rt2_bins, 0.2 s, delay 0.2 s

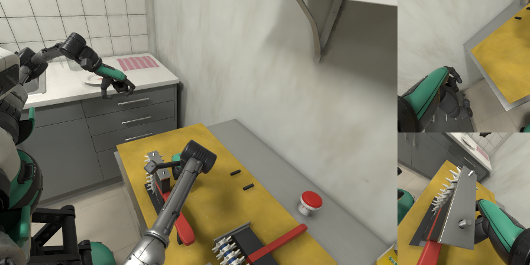R 494 -158 91, 0 0 -100, 21 98 0, 35, tips 15 22 124, 23 72 125, 6 72 125, -10 40 66, -22 39 60. L 417 219 210, 0 0 -100, -100 0 0, 28, tips 16 -17 107, 16 -77 107, 6 -44 74, -10 -40 66, -22 -39 60. Base. Camera 299 -564 613, 42 69 -59, 87 -49 6

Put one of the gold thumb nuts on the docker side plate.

0 128 127 123 128 127 129 184 128 130 128 128 125 128 128 125 128 128 128 128 128 128 128 128 128 128 128 128 128 181 128 128 128 128 128 128 128 128 128 128 128 128 128 128 128 128 128 128
